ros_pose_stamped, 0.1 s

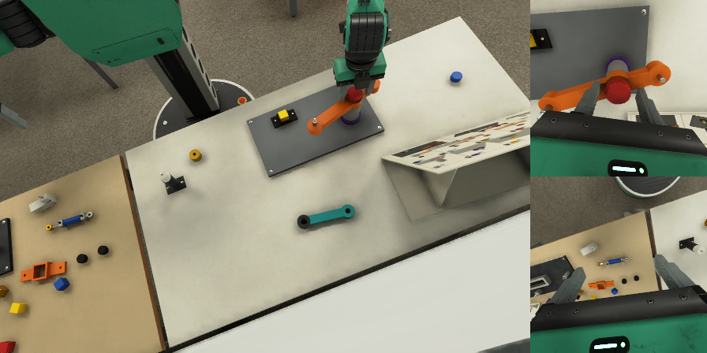R 399 -290 320, 0 0 -100, 0 100 0, 110. L 445 548 136, 1 2 -100, 11 99 2, 56. Camera 899 310 891, -36 -5 -93, 23 96 -14
right_pose: {position: {x: 0.3987, y: -0.2905, z: 0.3205}, orientation: {x: 0.000, y: -1.000, z: 0.001, w: 0.001}}
right_gripper: {position: 0.1100}
left_pose: {position: {x: 0.4455, y: 0.5480, z: 0.1356}, orientation: {x: 0.057, y: 0.998, z: 0.008, w: 0.002}}
left_gripper: {position: 0.0564}

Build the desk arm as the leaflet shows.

right_pose: {position: {x: 0.3990, y: -0.2906, z: 0.3204}, orientation: {x: 0.000, y: -1.000, z: 0.000, w: 0.001}}
left_pose: {position: {x: 0.4449, y: 0.5475, z: 0.1356}, orientation: {x: -0.082, y: 0.997, z: 0.008, w: 0.001}}
